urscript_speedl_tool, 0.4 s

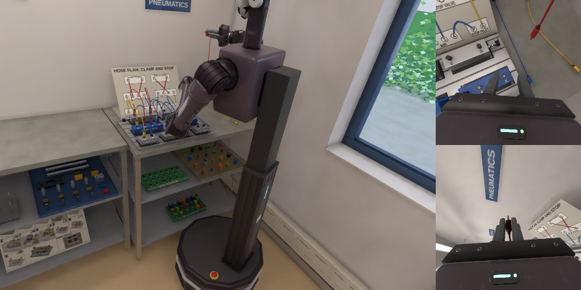R -20 258 1679, -94 0 35, 11 95 29, 13. L -44 643 1498, -6 82 57, 99 0 10, 40. Base. Camera 1612, 7 51 86, 99 -14 0

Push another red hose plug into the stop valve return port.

speedl(in_tool([0.000, 0.000, 0.000, 0.00, 0.00, 0.00]), a=5) # right
rq_move(255) # right
speedl(in_tool([0.000, 0.000, 0.000, 0.00, 0.00, 0.00]), a=5) # left
rq_move(162) # left
set_base([0.000, 0.000, 0.000])
